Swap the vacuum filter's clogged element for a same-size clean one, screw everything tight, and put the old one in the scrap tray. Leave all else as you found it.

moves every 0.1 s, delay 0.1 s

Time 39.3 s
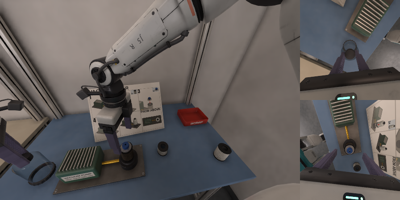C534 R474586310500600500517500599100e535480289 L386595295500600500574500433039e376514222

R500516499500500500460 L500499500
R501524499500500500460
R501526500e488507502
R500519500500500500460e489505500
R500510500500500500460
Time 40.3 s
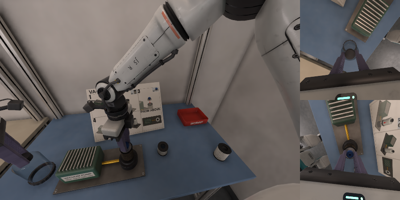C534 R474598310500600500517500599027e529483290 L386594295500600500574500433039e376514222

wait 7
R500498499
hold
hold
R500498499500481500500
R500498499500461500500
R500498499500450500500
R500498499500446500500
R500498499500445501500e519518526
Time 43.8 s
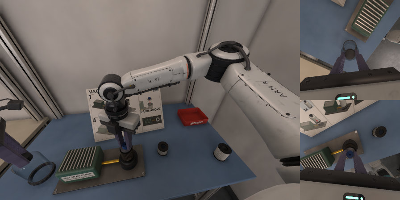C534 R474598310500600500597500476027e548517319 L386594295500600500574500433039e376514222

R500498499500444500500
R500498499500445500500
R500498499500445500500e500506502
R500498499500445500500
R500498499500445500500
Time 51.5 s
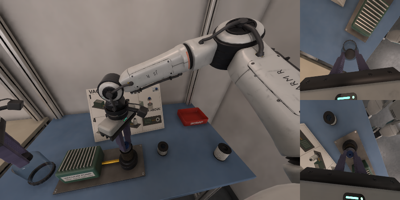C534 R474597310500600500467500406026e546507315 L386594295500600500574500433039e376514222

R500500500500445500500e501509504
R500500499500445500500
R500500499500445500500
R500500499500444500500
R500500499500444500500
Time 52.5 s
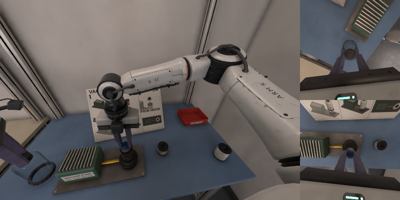C534 R474597310500600500596500528026e548520320 L386594295500600500574500433039e376514222

R500500499500445500500
R501500499500444500500
R501500499500445500500e501507502
R501500499500449500500
R501501499500456500516
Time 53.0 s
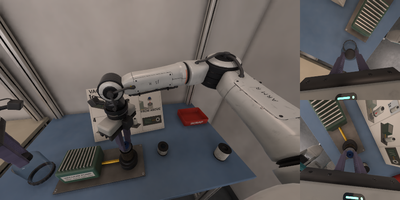C534 R474597310500600500535500594026e548523321 L386594295500600500574500433039e376514222

R501501499500473500500
hold
R500500500500499500500
hold
hold
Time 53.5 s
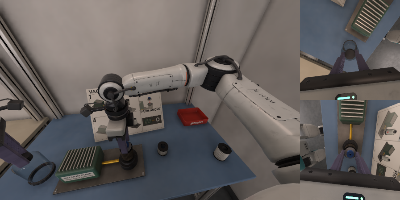C534 R474597310500600500493500600042e548525321 L386594295500600500574500433039e376514222

hold
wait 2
R500500500500519500500e500495499
R500500500500538500500
R500500500500549500500
R500500500500553500500e500492498
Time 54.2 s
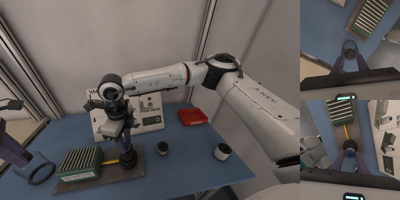C534 R474598309500600500530500595042e548523321 L386594295500600500574500433039e376514222

R500499500500555500500
R500499500500555500500
R500500500500556500500e499490497
R500501500500556500500
R500500500500555500500
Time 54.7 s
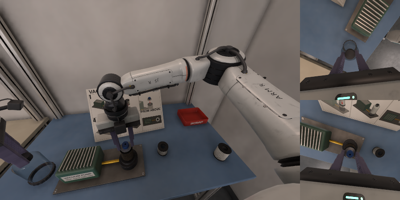C534 R474597310500600500597500522042e547519320 L386594295500600500574500433039e376514222

R500500500500555501500
R500499500500555501500e499489496
R500500500500555500500
R500500500500555500500
R500500500500556500500
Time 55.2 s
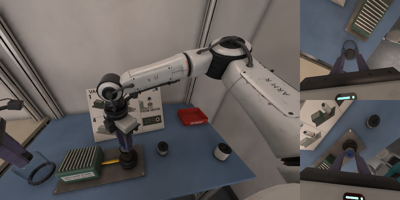C534 R474597310500600500569500428042e547514318 L386594295500600500574500433039e376514222

R500500500500556501500e499488495
R500500500500555501500
R500499500500555500500
R500500500500555500500e496487493
R500500500500555500500
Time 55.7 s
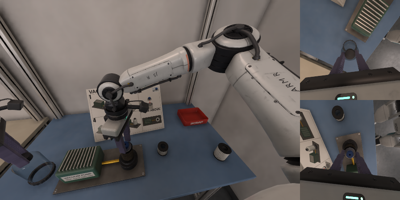C534 R474597310500600500472500404042e546508315 L386594295500600500574500433039e376514222

R500500500500555500500
R500500500500556500500e495485491
R500500500500556500500
R500499500500555500500
R500500500500555500500
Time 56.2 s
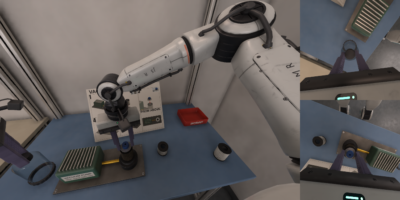C534 R474598310500600500403500476042e543501311 L386594295500600500574500433039e376514222

R500500500500555500500
R500500499500555500500e491483485
R500499499500555500500
R500499500500555500500
R500500500500555500500
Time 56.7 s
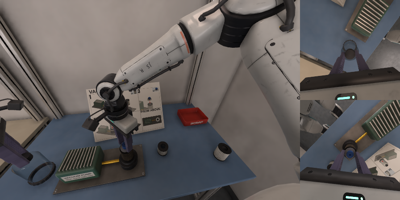C534 R474597310500600500430500572042e539492304 L386594295500600500574500433039e376514222

R500500500500554500500
R500500500500551500500
R501500500500544500460e481484472
R501500500500526500460e483487475
R500499500500509500460
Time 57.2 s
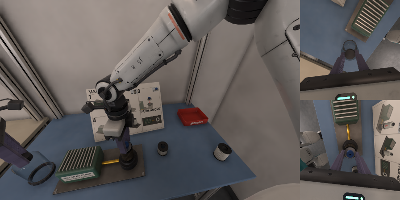C534 R474597310500600500514500599042e531484293 L386594295500600500574500433039e376514222

R500500500500501500464
hold
hold
hold
hold
R500500499500481500500
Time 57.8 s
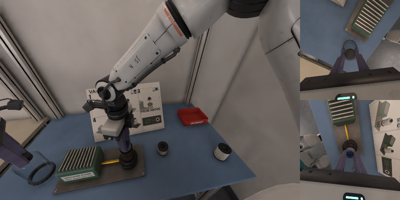C534 R474597310500600500517500599026e530483290 L386594295500600500574500433039e376514222

R500500499500462500500
R500500499500451500500
R500500499500446500500
R500500499500444500500e515518525
R500500499500444500500e517522527
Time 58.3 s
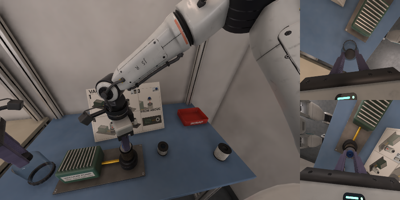C534 R474597310500600500443500582026e535487297 L386594295500600500574500433039e376514222

R500500499499444500500
R500500499499444500500
R500500499500444500500
R500500499500444500500
R500500499499444500500
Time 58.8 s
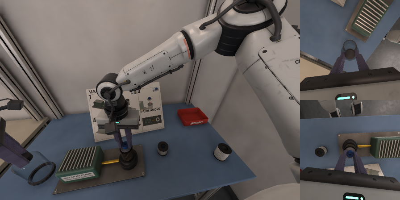C534 R474597310500600501400500492026e542497308 L386594295500600500574500433039e376514222

R500500499499445500500
R500500499500445500500e504513508
R501500499500445500500
R501500499500444499500
R501500499500444499500
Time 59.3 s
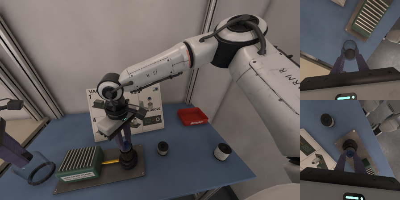C534 R474597310500600500457500410026e545505314 L386594295500600500574500433039e376514222

R501500499500445500500e502512506
R501500499500445500500
R501500499500445500500
R501500500500445500500
R501500500500444499500e500509504
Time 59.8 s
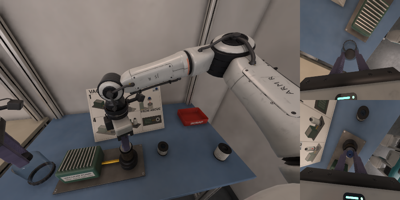C534 R474597310500600500556500417026e547512317 L386594295500600500574500433039e376514222

R501500500500444500500
R500500500500445500500
R500500500500445500500
R500500500500444500500e500507502
R500500500500444500500
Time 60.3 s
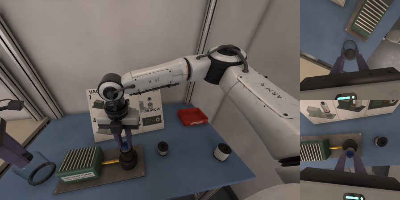C534 R474597310500600500600500507026e548518320 L386594295500600500574500433039e376514222

R500500500501445500500
R500500500500445500500
R500500500500445500500e500505501
R500500500500445500500
R500500500500449500500
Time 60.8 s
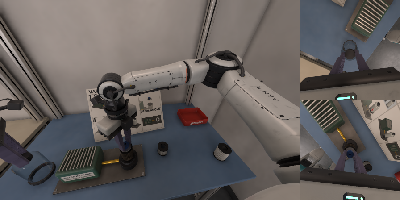C534 R474597310500600500544500590026e548522321 L386594295500600500574500433039e376514222

R500500500500456500516
R500500500500473500500
hold
hold
R500500499500500500500
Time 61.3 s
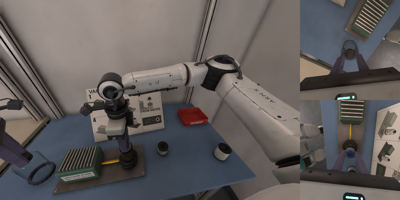C534 R474597310500600500493500600042e548524321 L386594295500600500574500433039e376514222

hold
R500500500
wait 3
R500500500500519500500
R500500500500539500500e501494499
R500500500500549500500
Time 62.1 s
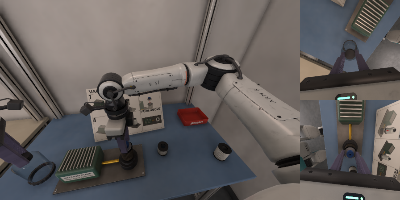C534 R474597310500600500504500600042e548524321 L386594295500600500574500433039e376514222

R500500500500553500500
R500500500500555500500e498490497
R500500500500555500500
R500499500500555500500
R500500499500555500500
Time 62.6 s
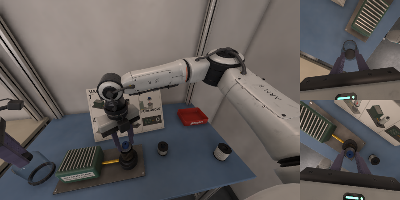C534 R474597310500600500586500552042e548520320 L386594295500600500574500433039e376514222

R500500500500556500500e499490497
R500500500500556500500
R500500500500555501500
R500500500500555500500
R500500500500555500500e498488495
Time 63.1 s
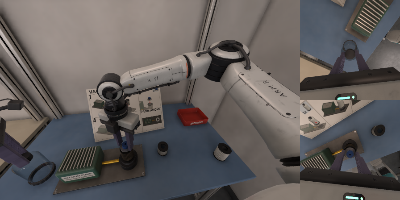C534 R474597310500600500588500452042e547515319 L386594295500600500574500433039e376514222

R500500500500555500500
R500499500500555500500
R500500500500556500500
R500500500500556500500e498485493
R500500499500555500500
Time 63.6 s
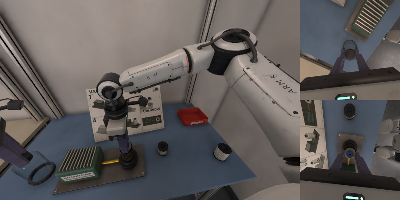C534 R474597310500600500503500400042e546510316 L386594295500600500574500433039e376514222

R500499500501555500500
R500500500501555500500
R500500500500555500500
R500500500500555500500e495485490
R500500500500555500500
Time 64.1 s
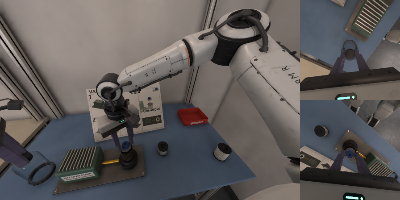C534 R474597310500600500415500447042e544502312 L386594295500600500574500433039e376514222

R500500500500555500500
R500500500500556500500
R500499500500556500500
R500499500500555500500
R500500500500555500500e489483482
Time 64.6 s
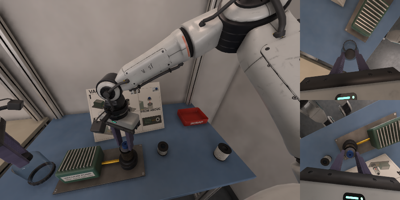C534 R474597310500600500412500547042e540494306 L386594295500600500574500433039e376514222

R500500500500555500500
R500500499500554500500
R500500499500550500500
R500500500500544499460e481484474
R500500500500527499460e483487477
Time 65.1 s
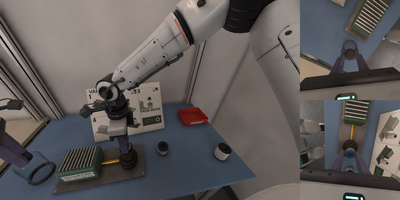C534 R474597309500600500493500600042e534486296 L386594295500600500574500433039e376514222

R500499500500509500460
hold
R501500499500499500473
hold
hold
